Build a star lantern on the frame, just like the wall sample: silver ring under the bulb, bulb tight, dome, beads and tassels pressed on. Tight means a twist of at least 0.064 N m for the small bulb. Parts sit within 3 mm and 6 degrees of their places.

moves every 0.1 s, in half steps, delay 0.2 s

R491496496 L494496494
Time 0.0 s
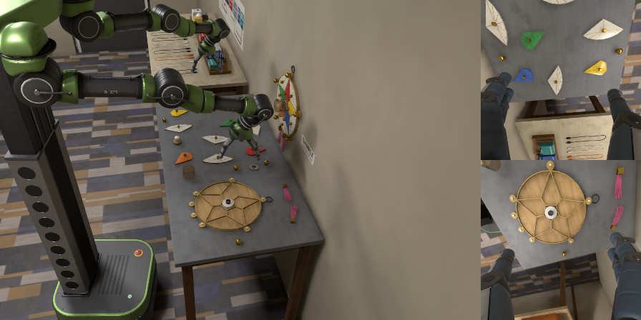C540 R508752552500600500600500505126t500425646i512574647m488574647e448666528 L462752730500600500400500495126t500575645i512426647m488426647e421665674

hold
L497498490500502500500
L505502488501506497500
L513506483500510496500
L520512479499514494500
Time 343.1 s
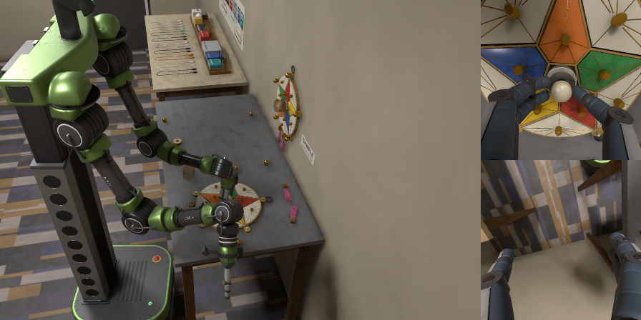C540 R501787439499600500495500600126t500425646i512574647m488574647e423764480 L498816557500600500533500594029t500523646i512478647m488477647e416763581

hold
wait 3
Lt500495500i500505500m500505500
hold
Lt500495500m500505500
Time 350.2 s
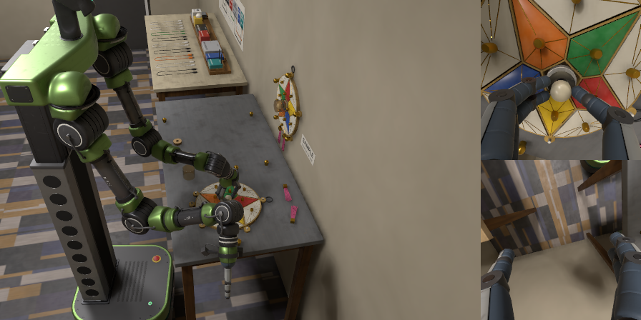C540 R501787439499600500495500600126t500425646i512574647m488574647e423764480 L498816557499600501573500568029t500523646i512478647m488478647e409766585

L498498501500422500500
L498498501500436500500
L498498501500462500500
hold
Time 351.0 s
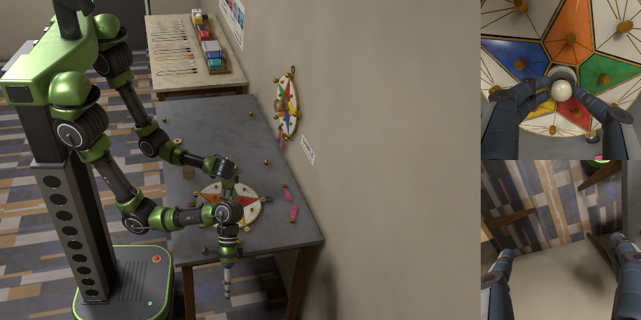C540 R500787439499600500495500600126t500425646i512574647m488574647e423764480 L498816556500600500530500595029t500523646i512478647m488478647e417762581

hold
Lt500495500i500506500m500505500
hold
Lt500499500m500505500
Li500506500m500506500
Li500501500m500506500
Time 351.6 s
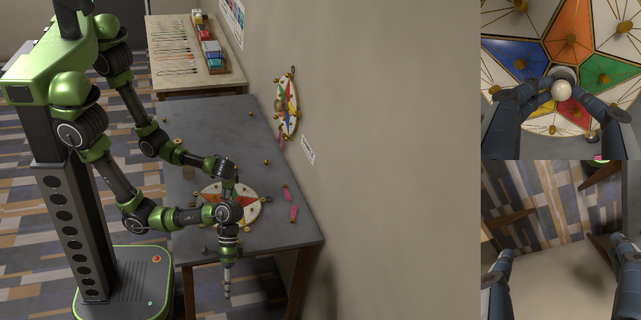C540 R501787439499600500495500600126t500425646i512574647m488574647e423764480 L498816557500600500530500595023t500521646i512482647m488482647e417762581

hold
Lt500497499i500503499m500502499
Lt500493498i500505498m500503498
Lt500494498
hold
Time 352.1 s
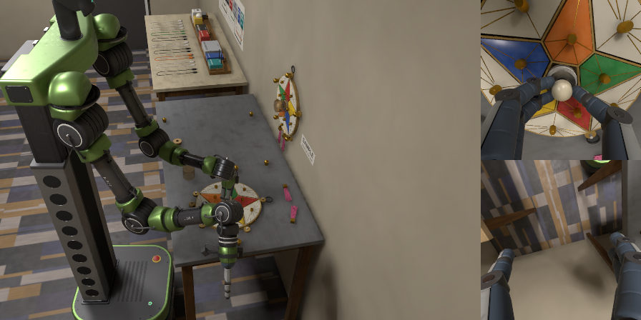C540 R501787439499600500495500600126t500425646i512574647m488574647e423764480 L498816556499600500530500595020t500522645i512484647m488485647e417762581

hold
Lt500495499
hold
Li500505499m500504499
hold
Lt500494498
hold
Li500505498
hold
Lt500494498
hold
hold
Lm500505498
hold
Lt500493498i500506498
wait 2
L497498502500514500500
L497498502500538500500
L497498502500562500500
L497498502500574500500
L497498502500578500500
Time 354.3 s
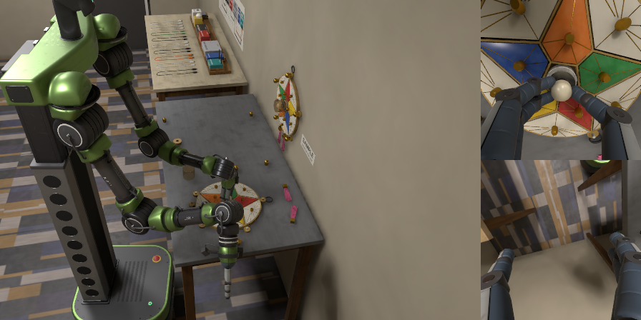C540 R501787439499600500495500600126t500425646i512574647m488574647e423764480 L498816556499600500542500591020t500521645i512484647m488485646e414764582

L497500502500578500500
L499500503500578500500
L498500504499578498500
L498498504499578498500
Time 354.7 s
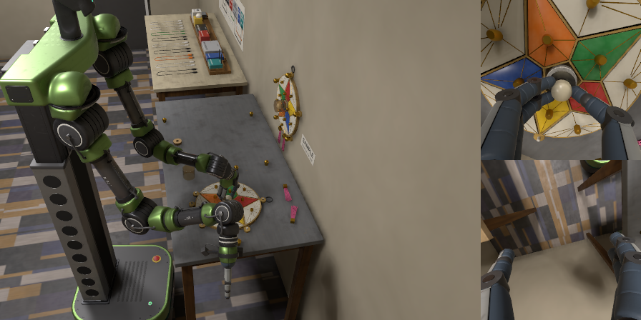C540 R500787439499600500495500600126t500425646i512574647m488574647e423764480 L498816556499600501578500563020t500521645i512484647m488485646e408767586

L498498504499564498500
hold
L499498503499516498500
hold
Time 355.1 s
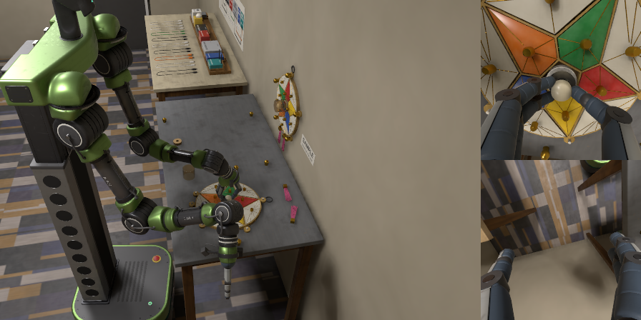C540 R500787439499600500495500600126t500425646i512574647m488574647e423764480 L497816557499600501597500525019t500521645i512484647m488485646e403768590

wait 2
L498498501t500497499i500503499m500502499
Lt500501500i500501500m500501500
Lt500502500i500499500m500499500
Lt500503500i500497500m500497500
Lt500503500i500496500m500496500
hold
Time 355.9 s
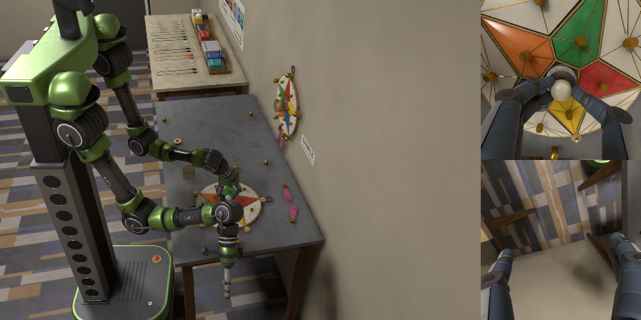C540 R500787439499600500495500600126t500425646i512574647m488574647e423764480 L498816557500600501598500522022t500522645i512483647m488484647e403768590

Lt500499500i500496500m500496500
Lt500499500m500496500
hold
hold
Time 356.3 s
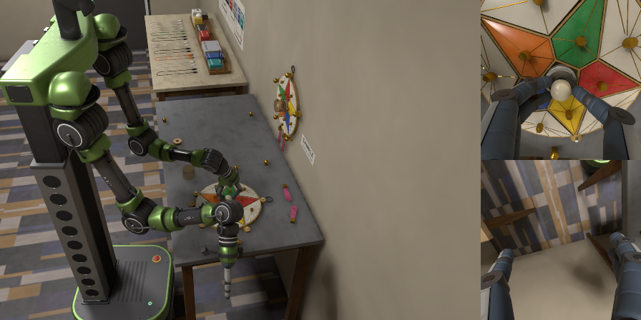C540 R501787439499600500495500600126t500425646i512574647m488574647e423764480 L498816557500600501598500522028t500524645i512478647m488479646e403768590

hold
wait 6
L498500501500486500500
L499500503500462500500
L498500501500438500500
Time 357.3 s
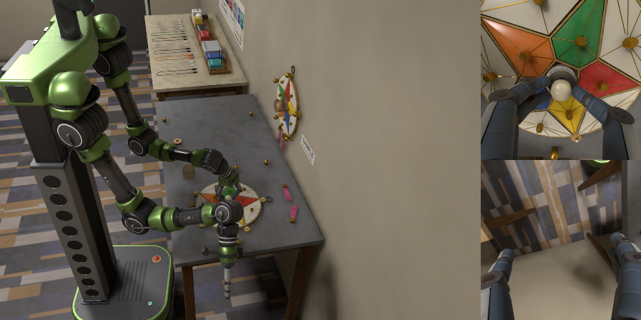C540 R500787439499600500495500600126t500425646i512574647m488574647e423764480 L498816557500600501597500523029t500524645i512477647m488478647e403768590

L498498501500426500500
L498498501500422500500
L499498503500422500500
L499496503502424499500
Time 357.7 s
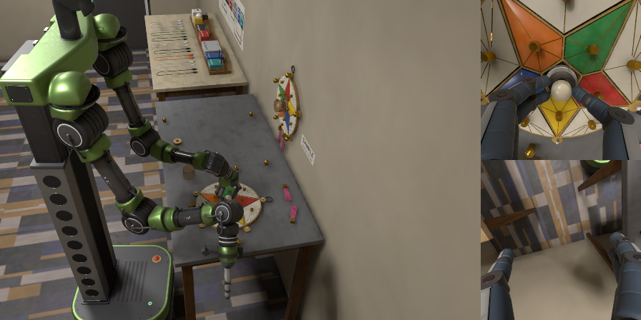C540 R501787439499600500495500600126t500425646i512574647m488574647e423764480 L498816557500600500577500564029t500524645i512477647m488478647e407767587

L498498501502424499500
L498498501500424500500
L498498501500436500500
hold
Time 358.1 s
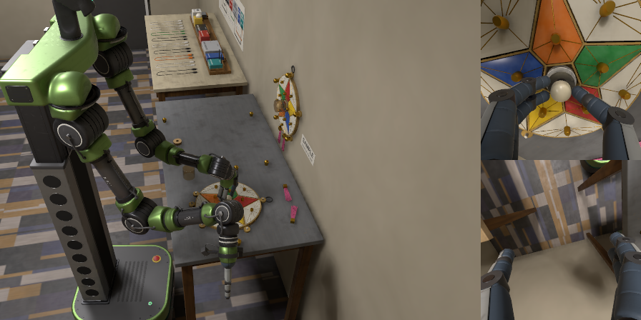C540 R501787439499600500495500600126t500425646i512574647m488574647e423764480 L498816557500600501546500589029t500524645i512477647m488478647e414764583

L498498501501484502500
hold
hold
hold
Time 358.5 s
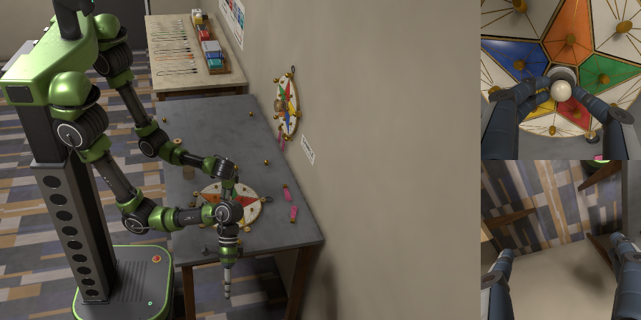C540 R501787439499600500495500600126t500425646i512574647m488574647e423764480 L498816557499600501530500595029t500524645i512477647m488478647e417762581

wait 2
Lt500495500i500506500m500505500
hold
Lt500495500m500505500
Lt500501500i500506500m500505500
Li500506500m500505500
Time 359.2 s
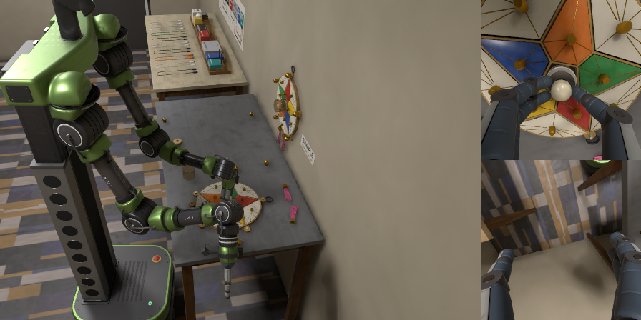C540 R501787439499600500495500600126t500425646i512574647m488574647e423764480 L498816557499600501530500595022t500521646i512482647m488482647e417762581

Li500501500m500505500
Lt500495499i500503498m500502499
Lt500491497i500505497m500503498
Lm500503498
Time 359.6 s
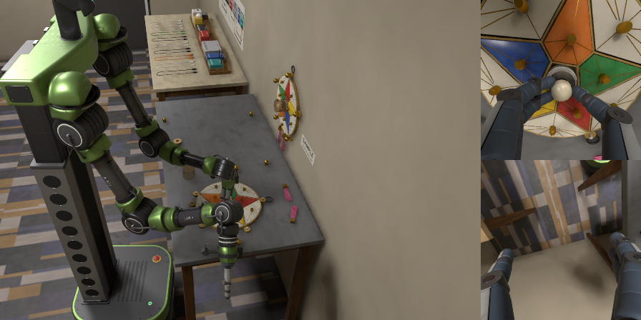C540 R500787439499600500495500600126t500425646i512574647m488574647e423764480 L498816556499600501530500595022t500523646i512484648m488485647e417762581

Lt500491497
Lt500492498
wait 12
L498498501500504500500
L498498501500514500500
L498498501500522500500
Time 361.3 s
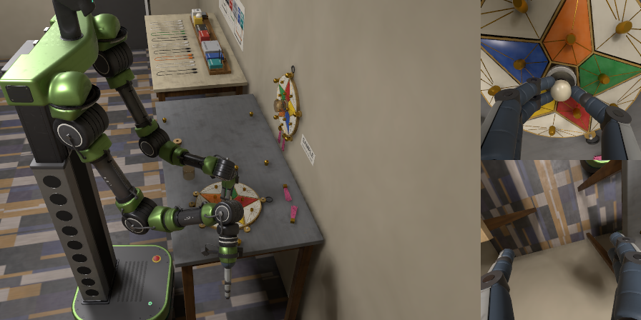C540 R501787439499600500495500600126t500425646i512574647m488574647e423764480 L498816557499600501530500595020t500520645i512484647m488484646e417762581

L497498502499526498500
L498498501499526498500
L498500501499528498500
L498500501500524500500
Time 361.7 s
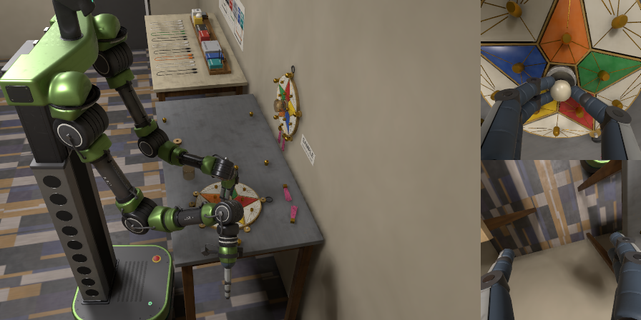C540 R500787439499600500495500600126t500425646i512574647m488574647e423764480 L498816557499600501543500590019t500520645i512484647m488484646e415764582

L498498501500518500500
L498498501500498500500
hold
hold
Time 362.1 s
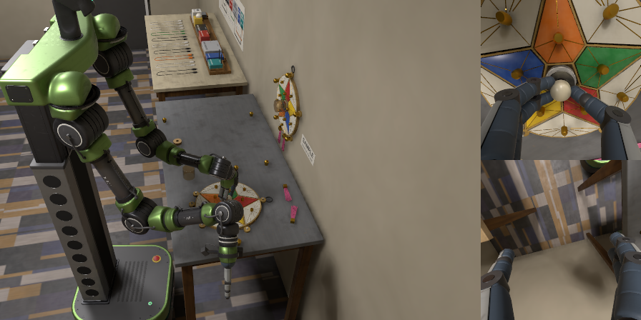C540 R500787439499600500495500600126t500425646i512574647m488574647e423764480 L498816557499600501552500585019t500520645i512484647m488484646e413764583

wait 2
Lt500495498m500503499
Lt500498500i500502500m500501500
Lt500501500i500499500m500499500
Lt500502500i500498500m500498500
Lt500503500i500496500m500496500
Lt500503500
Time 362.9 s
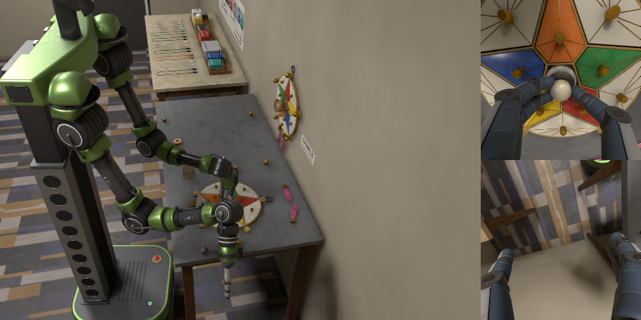C540 R500787439499600500495500600126t500425646i512574647m488574647e423764480 L498816557499600501549500587023t500522646i512482647m488483646e414764583

hold
Lt500500499i500497500m500497500
Lt500499500
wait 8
L499500503499500498500t500495500i500506500m500505500
hold
Lt500495500
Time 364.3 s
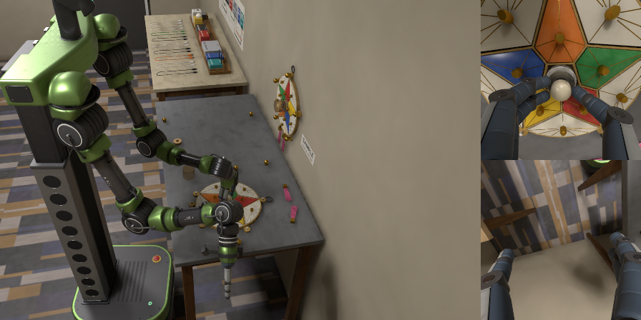C540 R501787439499600500495500600126t500425646i512574647m488574647e423764480 L498816557500600501549500587027t500522646i512478647m488479646e414764583

L497500502497500499500t500501500i500506500m500505500
Li500501499m500505500
Lt500498499i500502499m500501500
Lt500492498i500504498m500502499
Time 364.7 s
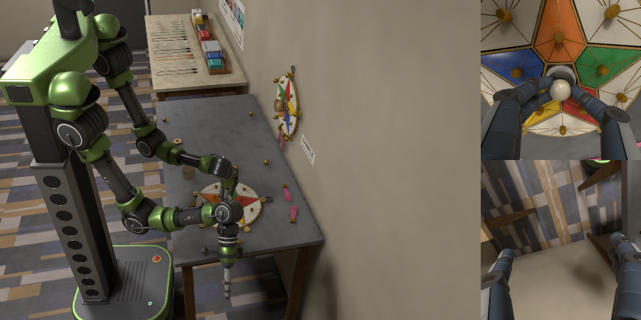C540 R500787439499600500495500600126t500425646i512574647m488574647e423764480 L498816557500600500549500587021t500521646i512482647m488483647e413764583

Lt500487496i500508498m500505498
hold
Lm500506498
Lt500490497
hold
Lt500489496i500509497m500507497
Lt500487495i500510496m500509496
L498500501500502500500i500511496
L497498502500506500500m500509497
L497498502500508500500t500489496i500509497m500507498
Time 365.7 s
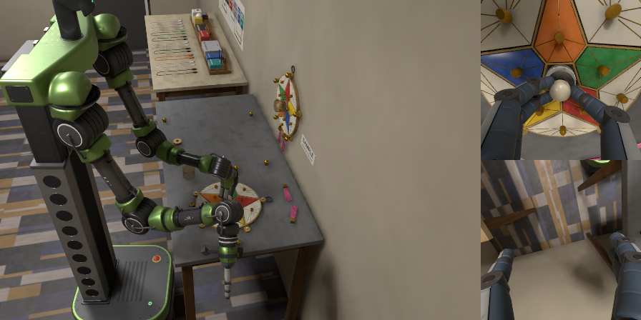C540 R501787439499600500495500600126t500425646i512574647m488574647e423764480 L498816557500600499549500587018t500519645i512483647m488484646e413764583

L497498502500508500500t500491497i500507498m500506498
L497500502500508500500t500489496i500508497
L497498502500508500500t500488496i500510497m500508497
L497498502500508500500t500487495i500511496m500509497
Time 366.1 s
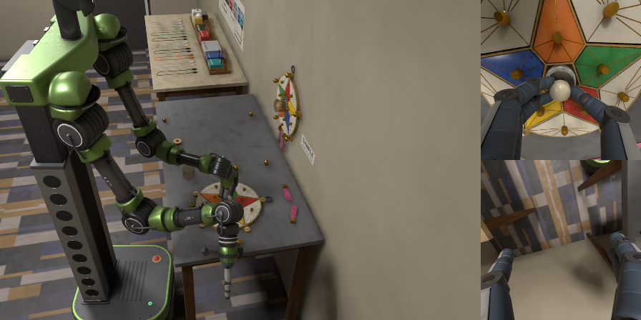C540 R501787439499600500495500600126t500425646i512574647m488574647e423764480 L498816557500600500553500585019t500519645i512483647m488484646e412765584

L498498501500500500500
hold
hold
hold
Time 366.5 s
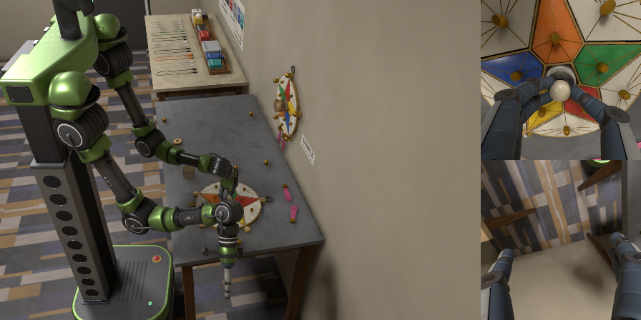C540 R501787439499600500495500600126t500425646i512574647m488574647e423764480 L498816557500600500555500584018t500519645i512483647m488484646e412765584

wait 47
L497498502
L497498502500502500500
L497500502500504500500
L497500502500506500500
hold
L497498502500504500500
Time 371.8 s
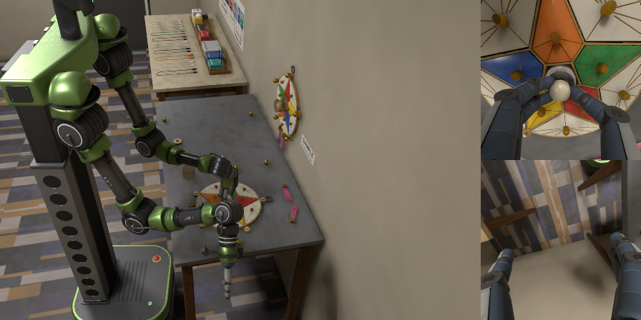C540 R501787439499600500495500600126t500425646i512574647m488574647e423764480 L498816557500600500555500583018t500519645i512483647m488484646e412765584

Lt500488496m500510497
hold
hold
hold
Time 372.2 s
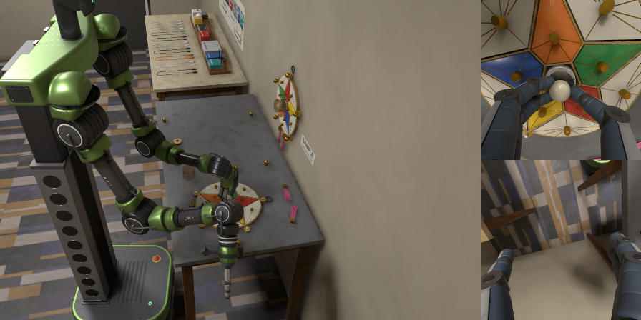C540 R501787439499600500495500600126t500425646i512574647m488574647e423764480 L498816557500600500557500582018t500519645i512483647m488484646e412765584

hold
hold
hold
hold
hold
hold
hold
hold
hold
L497500502500502500500
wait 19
Li500510497m500510496
hold
hold
hold
hold
Lt500489496i500508497m500509496
Lt500496499i500504499m500504499
Lt500501500i500499500m500499500
Lt500502500i500498500m500498500
Lt500503500i500497500m500497500
Lt500504500i500496500m500496500
Lt500511500i500489500m500488500
L499498503t500508500m500487500
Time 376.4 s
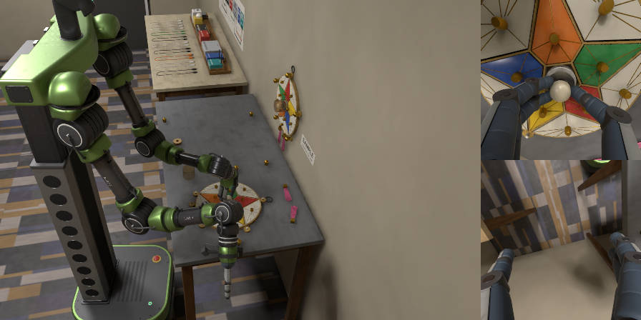C540 R500787439499600500495500600126t500425646i512574647m488574647e423764480 L498816557500600500557500582025t500522645i512480647m488481646e412765584

Lm500491500
Lm500497500
hold
L498492501
